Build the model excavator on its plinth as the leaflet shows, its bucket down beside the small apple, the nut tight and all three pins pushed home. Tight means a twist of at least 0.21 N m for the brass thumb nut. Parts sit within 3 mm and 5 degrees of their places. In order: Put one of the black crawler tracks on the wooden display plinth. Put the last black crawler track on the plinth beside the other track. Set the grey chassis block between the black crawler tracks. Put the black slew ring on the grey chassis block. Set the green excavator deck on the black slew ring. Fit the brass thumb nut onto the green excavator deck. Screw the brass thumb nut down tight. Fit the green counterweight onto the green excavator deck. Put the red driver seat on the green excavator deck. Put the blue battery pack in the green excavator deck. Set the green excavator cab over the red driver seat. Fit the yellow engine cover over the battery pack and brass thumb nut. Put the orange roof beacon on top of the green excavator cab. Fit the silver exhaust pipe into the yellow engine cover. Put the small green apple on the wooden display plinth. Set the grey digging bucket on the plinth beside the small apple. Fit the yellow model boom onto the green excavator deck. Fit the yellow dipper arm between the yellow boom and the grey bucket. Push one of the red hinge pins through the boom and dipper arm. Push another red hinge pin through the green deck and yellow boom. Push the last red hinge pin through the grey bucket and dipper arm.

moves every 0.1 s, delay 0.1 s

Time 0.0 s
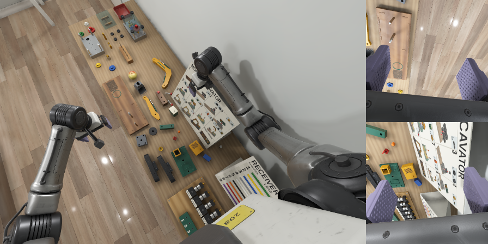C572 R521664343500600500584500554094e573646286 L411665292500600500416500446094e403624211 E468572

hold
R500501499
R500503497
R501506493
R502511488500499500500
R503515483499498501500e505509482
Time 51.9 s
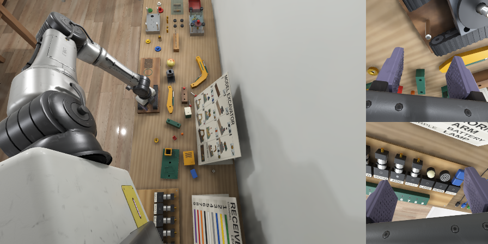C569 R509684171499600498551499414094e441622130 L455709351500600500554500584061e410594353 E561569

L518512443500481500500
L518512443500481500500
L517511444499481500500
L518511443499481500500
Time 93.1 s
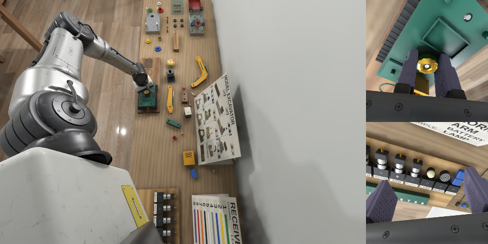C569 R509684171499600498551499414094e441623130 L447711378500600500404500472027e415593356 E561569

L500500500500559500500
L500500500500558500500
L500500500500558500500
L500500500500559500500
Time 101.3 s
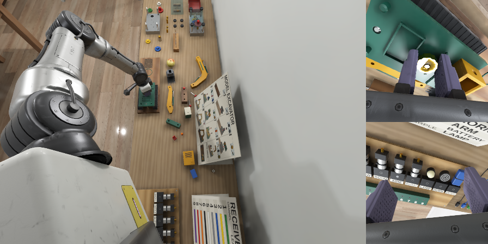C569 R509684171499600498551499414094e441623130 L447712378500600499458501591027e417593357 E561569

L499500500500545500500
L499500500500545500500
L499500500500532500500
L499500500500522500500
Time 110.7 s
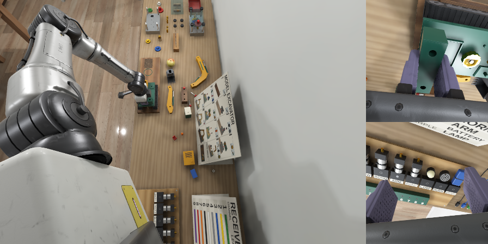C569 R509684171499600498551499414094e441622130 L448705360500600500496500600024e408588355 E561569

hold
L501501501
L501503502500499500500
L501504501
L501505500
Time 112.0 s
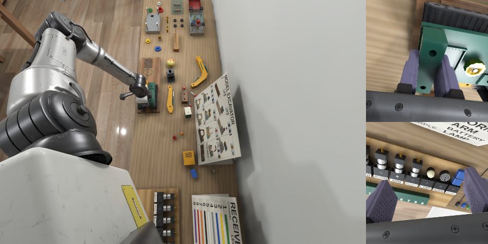C569 R509684171499600498551499414094e441622130 L448710361500600500495500600024e410592354 E561569

hold
L500503500
L500502500
L500501500
hold
L499501500
hold
hold
hold
L500500500500500500500
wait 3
L500500500500500500510
hold
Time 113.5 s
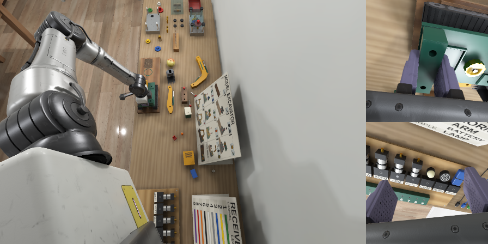C569 R509684171499600498551499414094e441622130 L448710361500600500495500600024e410592354 E561569

hold
hold
L500499500
L500496500
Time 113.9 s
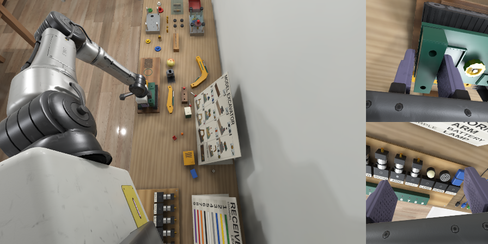C569 R509684171499600498551499414094e441622130 L448710361500600500495500600034e410592354 E561569

L503492500
L512487500
L523484499500499500500
L535486497500496500500
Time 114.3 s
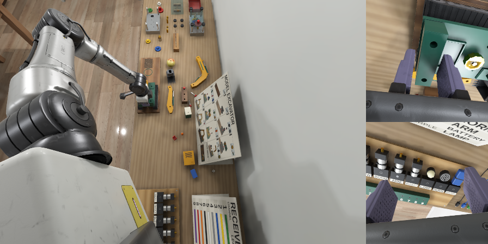C569 R509684171499600498551499414094e441622130 L451706360500600500495500600034e410589355 E561569

L546492492499492500500
L552503484499487500500
L553512476500482500500
L548519468500478500500
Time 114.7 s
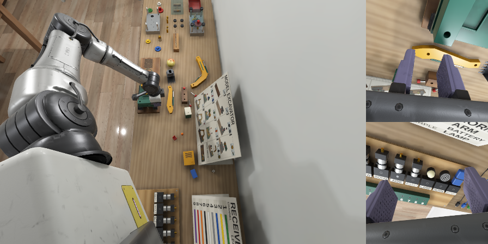C569 R509684171499600498551499414094e441622130 L471704356500600500480500598034e418600354 E561569

L539522460500476500500
L529524453501476500500
L520523448500479500500
L511520446500483500500e511531482
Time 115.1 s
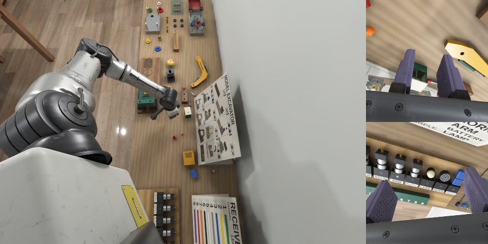C569 R509684171499600498551499414094e441622130 L487714337500600500447500585034e426617347 E561569

L504517450500487500500
L499514458500493500500
L496510467500497500500
L496506478
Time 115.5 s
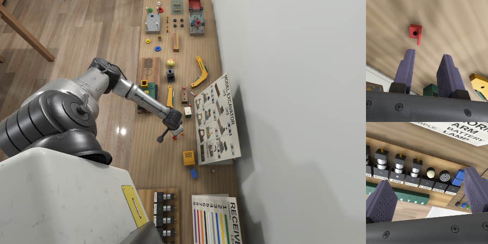C569 R509684171499600498551499414094e441622130 L489721317500600500434500575034e427627340 E561569

L498503488
L499501496
L499500499
hold
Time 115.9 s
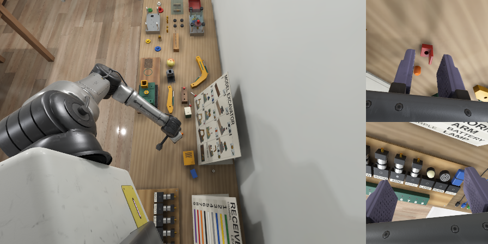C569 R509684171499600498551499414094e441622130 L488722312500600500434500575034e427628339 E561569

hold
L501504501
L503508503
L503512503
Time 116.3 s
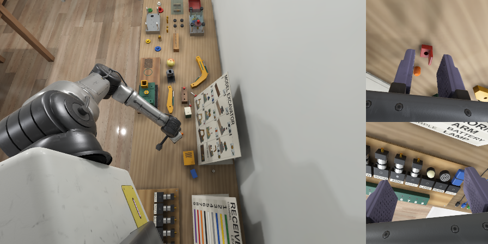C569 R509684171499600498551499414094e441622130 L488723313500600500434500575034e428629339 E561569

L503515502
L502517501
L501516501
L501513501
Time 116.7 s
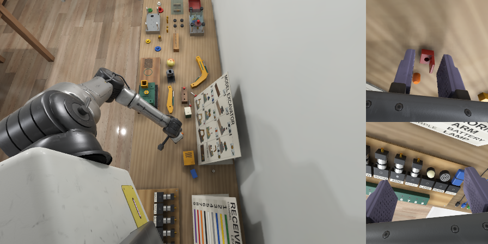C569 R509684171499600498551499414094e441622130 L489730313500600500434500575034e430632336 E561569

L500508501
L500504500
hold
hold
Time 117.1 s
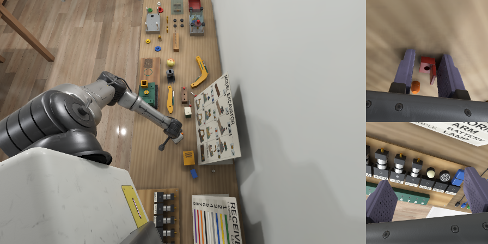C569 R509684171499600498551499414094e441622130 L489733314500600500434500575034e431633335 E561569

hold
L500500500500499500474
hold
hold
hold
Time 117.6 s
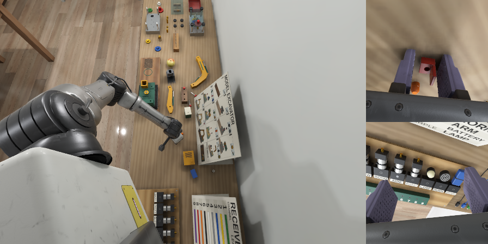C569 R509684171499600498551499414094e441622130 L489733314500600500433500575028e431633335 E561569

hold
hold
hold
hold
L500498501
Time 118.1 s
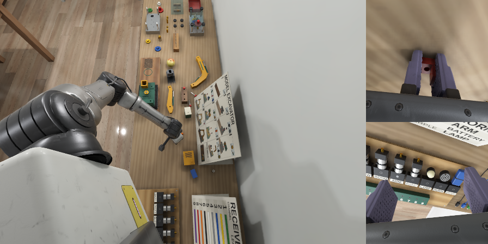C569 R509684171499600498551499414094e441622130 L489733314500600500433500574017e431633335 E561569

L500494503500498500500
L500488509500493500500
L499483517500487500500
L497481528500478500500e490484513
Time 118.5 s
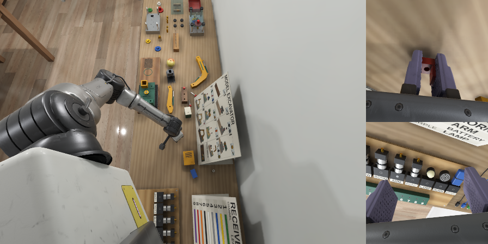C569 R509684171499600498551499414094e441622130 L489728318500600500426500567017e429631337 E561569

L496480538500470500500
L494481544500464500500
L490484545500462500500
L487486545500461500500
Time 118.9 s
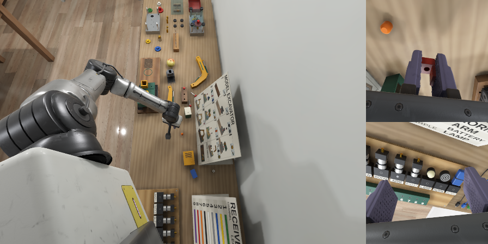C569 R509684171499600498551499414094e441622130 L486720336500600500402500522017e423623342 E561569

L486487545500461500500
L485487544500461500500
L483487543501460500500
L480487542501460500500e489482508
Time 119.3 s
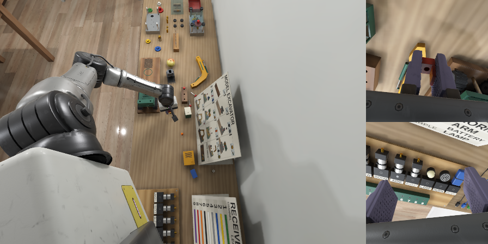C569 R509684171499600498551499414094e441622130 L479714355500600500407500462017e417617345 E561569

L478487541500461500500
L476486541500461500500
L474487539500461500500
L472488537501462500500
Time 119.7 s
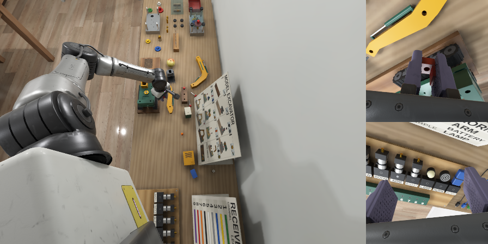C569 R509684171499600498551499414094e441622130 L469709373500600500445500416017e412609347 E561569

L472489536501463500500
L474491531500467500500
L477494525500472500500
L482497518500480500500
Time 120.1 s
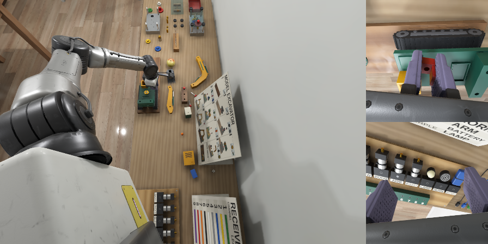C569 R509684171499600498551499414094e441622130 L458705386500600500493500400017e409605348 E561569

L488500510500488500500
L494501505500494500500
hold
hold
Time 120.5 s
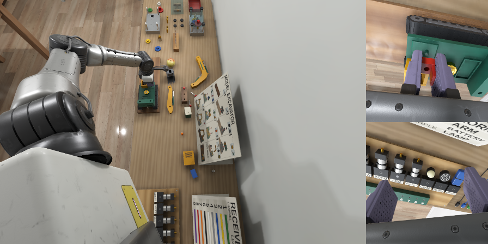C569 R509684171499600498551499414094e441622130 L454705389500600500505500400017e408604348 E561569

L500500500500500500500
hold
L500501500
L500504499
L501506499
L501506500
L500505500
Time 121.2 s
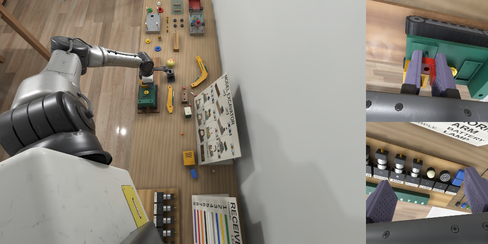C569 R509684171499600498551499414094e441622130 L454706389500600500505500400017e409606348 E561569

L499505500
L500506500
L500506500
L500506500
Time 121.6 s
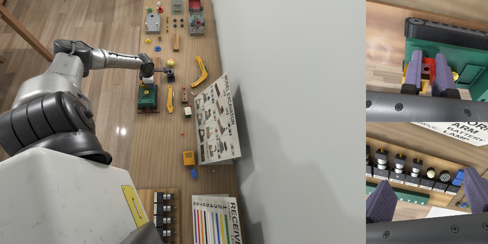C569 R509684171499600498551499414094e441622130 L454709389500600500505500400017e410609347 E561569

L499506500
L500506500
L501505500
L500503500
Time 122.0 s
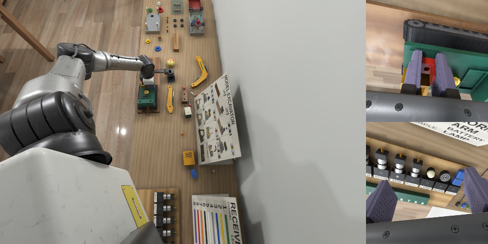C569 R509684171499600498551499414094e441622130 L454711389500600500505500400017e411611346 E561569

hold
hold
L500501500500500500519
hold
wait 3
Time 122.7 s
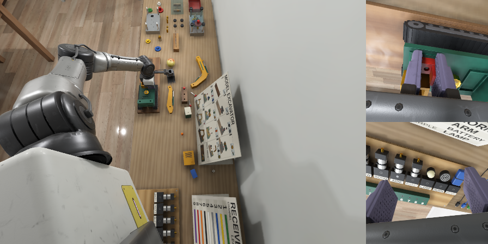C569 R509684171499600498551499414094e441622130 L454712389500600500505500400025e411611346 E561569

hold
hold
hold
L501499500
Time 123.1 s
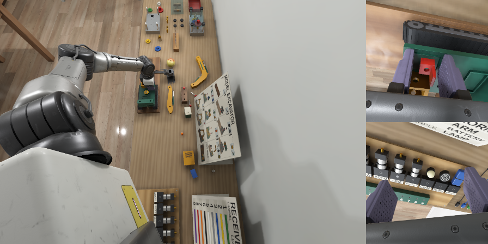C569 R509684171499600498551499414094e441622130 L454712389500600500505500400036e411611346 E561569

L501496500
L500491499
L501485496500502500500
L504481491500506500500
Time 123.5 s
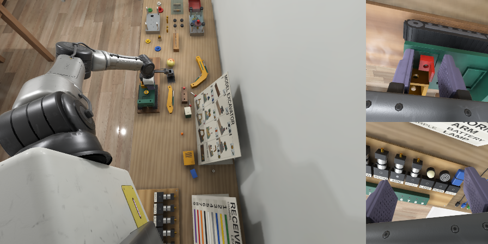C569 R509684171499600498551499414094e441622130 L454708388500600500504500400036e409608347 E561569

L509480480500513500500
L515482469500519500500
L520489458500526500500
L524496450499532500500e501495502
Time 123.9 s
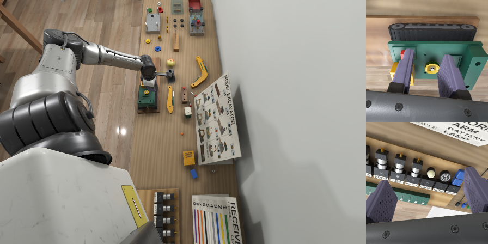C569 R509684171499600498551499414094e441622130 L461701376500600501476501403036e406600349 E561569

L527501445499535500500
L528505444500536500500
L527508443500535500500
L526509444500535500500
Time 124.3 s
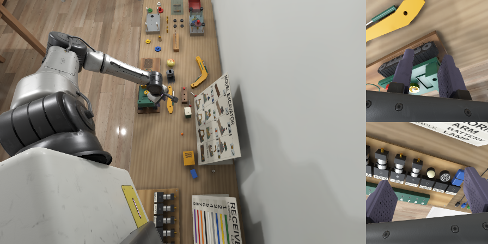C569 R509684171499600498551499414094e441623130 L472703351500600501430500429036e408606348 E561569

L527509445500535500500
L527510444499535500500
L527511444499535500500
L527511445500535500500e525531488
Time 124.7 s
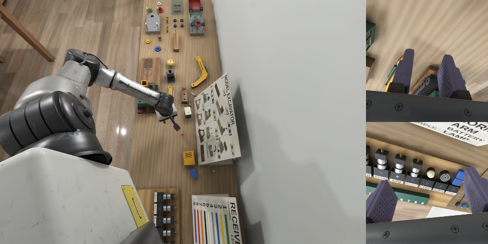C569 R509684171499600498551499414094e441623130 L485708324500600500402500482036e415619342 E561569

L527510445500535500500
L527510445500535500500
L526510444500535500500
L526510444500535500500
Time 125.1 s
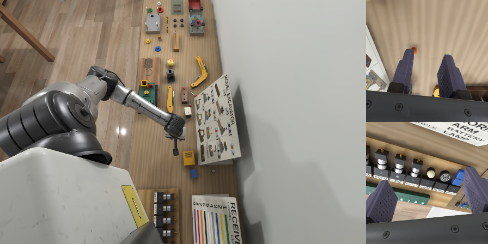C569 R509684171499600498551499414094e441622130 L496711303500600501404500529036e428632335 E561569

L527510445500535500500e540525480
L526510445500534500500e543522480
L525510448500532500500
L523510452499530501500
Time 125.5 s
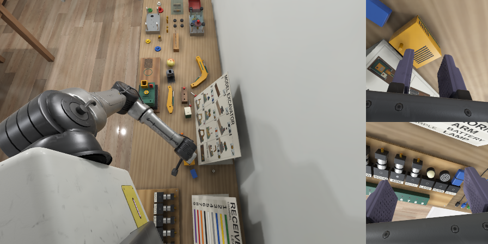C569 R509684171499600498551499414094e441623130 L507716279501600501431500572036e446642326 E561569

L519508460499525501500
L515507469500520500500
L509505480500514499500
L505503487500508500500
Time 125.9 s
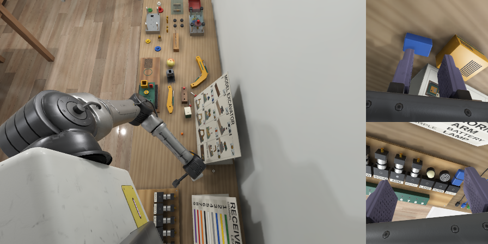C569 R509684171499600498551499414094e441622130 L514719265500600500457500590036e457646318 E561569

L502502495
hold
L500500500
hold
